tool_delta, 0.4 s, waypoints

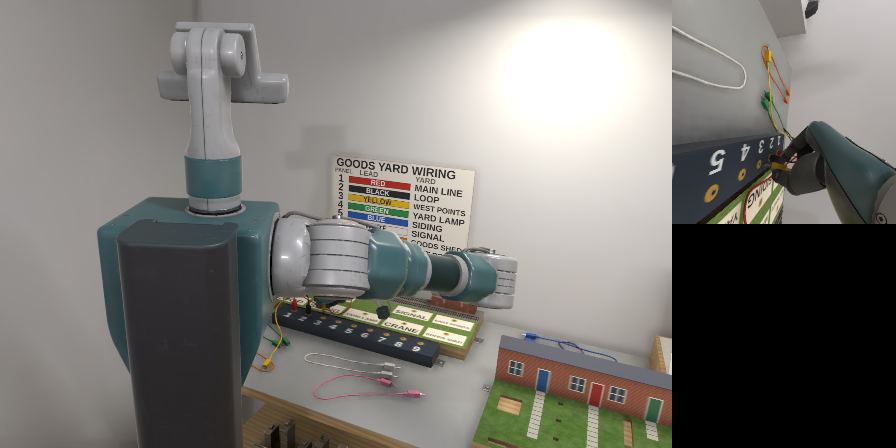R -16 601 1209, -23 70 68, -95 -1 -31, 1, tips 16 35 125, 16 56 126, 7 45 63, -10 43 56, -22 41 51. Camera 675, 1 30 95, 100 -2 0

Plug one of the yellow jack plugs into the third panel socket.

R506500507499498501499t500514495i502486495m500499500r500500500l501499501
